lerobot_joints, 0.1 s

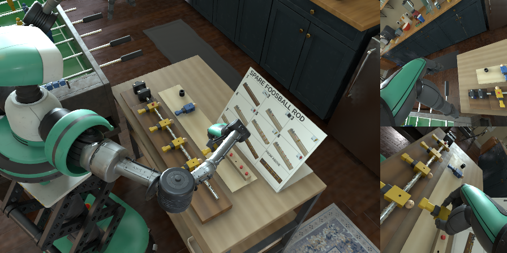R joints 67 84 -70 88 123 -66 -75, 455 -415 874, 0 -1 -100, 38 92 -1, 15, tips 15 25 124, 15 67 125, 7 45 63, -10 42 57, -22 42 51. L joints 113 21 -53 86 65 -115 53, 509 64 1269, 0 0 -100, -100 0 0, 96, tips 15 12 123, 21 -106 124, 4 -106 125, -13 -107 122, -28 -104 102. Torso joints 232. Base. Camera -204 -790 1890, 51 39 -77, 60 -80 0
{"right_j1.pos": 67.5, "right_j2.pos": 84.2, "right_j3.pos": -69.8, "right_j4.pos": 88.4, "right_j5.pos": 123.0, "right_j6.pos": -65.9, "right_j7.pos": -74.6, "right_grip.pos": 16, "right_thumb_x.pos": 15.0, "right_thumb_y.pos": 25.4, "right_thumb_z.pos": 123.9, "right_index_x.pos": 15.3, "right_index_y.pos": 66.5, "right_index_z.pos": 125.1, "right_middle_x.pos": 6.8, "right_middle_y.pos": 45.0, "right_middle_z.pos": 62.8, "right_ring_x.pos": -10.2, "right_ring_y.pos": 41.8, "right_ring_z.pos": 56.5, "right_little_x.pos": -21.8, "right_little_y.pos": 41.9, "right_little_z.pos": 51.0, "left_j1.pos": 113.0, "left_j2.pos": 21.1, "left_j3.pos": -53.3, "left_j4.pos": 86.0, "left_j5.pos": 65.2, "left_j6.pos": -114.7, "left_j7.pos": 52.8, "left_grip.pos": 100, "left_thumb_x.pos": 15.1, "left_thumb_y.pos": 12.0, "left_thumb_z.pos": 123.1, "left_index_x.pos": 21.1, "left_index_y.pos": -105.7, "left_index_z.pos": 124.2, "left_middle_x.pos": 4.0, "left_middle_y.pos": -106.2, "left_middle_z.pos": 125.3, "left_ring_x.pos": -12.5, "left_ring_y.pos": -106.9, "left_ring_z.pos": 121.5, "left_little_x.pos": -28.1, "left_little_y.pos": -104.4, "left_little_z.pos": 102.2, "t1.pos": 232.4, "forward.pos": 0.0, "left.pos": 0.0, "turn_left.pos": 0.0}

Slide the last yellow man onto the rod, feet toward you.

{"right_j1.pos": 63.8, "right_j2.pos": 93.8, "right_j3.pos": -70.9, "right_j4.pos": 91.6, "right_j5.pos": 129.7, "right_j6.pos": -65.9, "right_j7.pos": -82.7, "right_grip.pos": 0, "right_thumb_x.pos": 17.0, "right_thumb_y.pos": 46.1, "right_thumb_z.pos": 117.9, "right_index_x.pos": 18.2, "right_index_y.pos": 46.6, "right_index_z.pos": 118.8, "right_middle_x.pos": 6.9, "right_middle_y.pos": 45.1, "right_middle_z.pos": 62.7, "right_ring_x.pos": -10.4, "right_ring_y.pos": 42.1, "right_ring_z.pos": 56.4, "right_little_x.pos": -21.3, "right_little_y.pos": 41.5, "right_little_z.pos": 51.2, "left_j1.pos": 113.0, "left_j2.pos": 21.2, "left_j3.pos": -53.3, "left_j4.pos": 86.0, "left_j5.pos": 65.2, "left_j6.pos": -114.7, "left_j7.pos": 52.7, "left_grip.pos": 100, "left_thumb_x.pos": 15.1, "left_thumb_y.pos": 12.0, "left_thumb_z.pos": 123.1, "left_index_x.pos": 21.1, "left_index_y.pos": -105.7, "left_index_z.pos": 124.2, "left_middle_x.pos": 4.0, "left_middle_y.pos": -106.2, "left_middle_z.pos": 125.3, "left_ring_x.pos": -12.5, "left_ring_y.pos": -106.9, "left_ring_z.pos": 121.5, "left_little_x.pos": -28.1, "left_little_y.pos": -104.4, "left_little_z.pos": 102.2, "t1.pos": 232.4, "forward.pos": 0.0, "left.pos": 0.0, "turn_left.pos": 0.0}
